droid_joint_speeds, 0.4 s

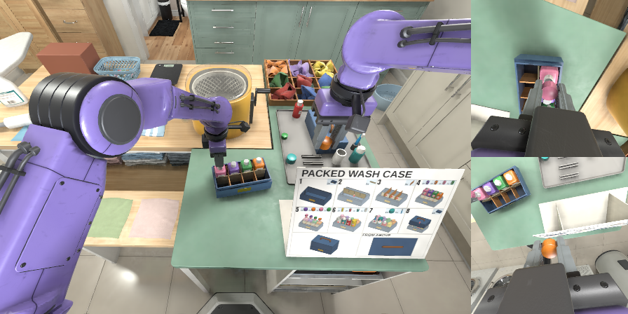R joints 161 31 29 110 -14 -85 62, 447 -202 350, 0 0 -100, -1 -100 0, 26. L joints 122 -13 17 73 5 -56 138, 567 56 126, 0 0 -100, 99 10 0, 26. Torso joints 796. Base. Head 0 52. Camera 125 0 705, 62 0 -79, 0 -100 0

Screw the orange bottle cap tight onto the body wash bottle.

[0.00, 0.00, 0.00, 0.00, 0.00, 0.00, 0.00, 1.00, -0.03, -0.01, -0.01, -0.01, -0.01, 0.02, -0.01, 1.00, 0.000, 0.000, 0.000, 0.000, 0.00, 0.00]
